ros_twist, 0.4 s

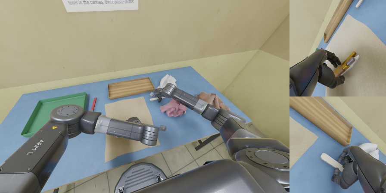R 550 -269 -5, 1 0 -100, 100 -3 1, 7, tips 18 31 106, 19 62 107, 7 43 67, -10 40 59, -21 40 53. L 342 -23 28, 7 36 -93, -99 -8 -10, 34, tips 15 -22 124, 23 -71 125, 6 -71 125, -10 -40 65, -22 -40 59. Base. Camera 82 -24 600, 64 -19 -74, -27 -96 1

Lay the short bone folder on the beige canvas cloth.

right_twist: {linear: {x: -0.001, y: 0.000, z: 0.034}, angular: {x: 0.00, y: 0.00, z: 0.00}}
right_gripper: {position: 0.000}
right_thumb: {thumb_x: 0.000, thumb_y: 0.000, thumb_z: 0.000}
right_index: {index_x: 0.001, index_y: -0.003, index_z: 0.000}
right_middle: {middle_x: 0.000, middle_y: 0.000, middle_z: -0.006}
right_ring: {ring_x: 0.000, ring_y: 0.002, ring_z: -0.004}
right_little: {little_x: -0.001, little_y: 0.003, little_z: -0.006}
left_twist: {linear: {x: -0.001, y: -0.005, z: 0.036}, angular: {x: 0.00, y: 0.00, z: 0.00}}
left_gripper: {position: 0.034}
left_thumb: {thumb_x: 0.000, thumb_y: 0.000, thumb_z: 0.000}
left_index: {index_x: 0.000, index_y: 0.000, index_z: 0.000}
left_middle: {middle_x: 0.000, middle_y: 0.000, middle_z: 0.000}
left_ring: {ring_x: 0.000, ring_y: 0.000, ring_z: 0.000}
left_little: {little_x: 0.002, little_y: 0.003, little_z: 0.002}
cmd_vel: {linear: {x: 0.000, y: 0.000}, angular: {z: 0.000}}
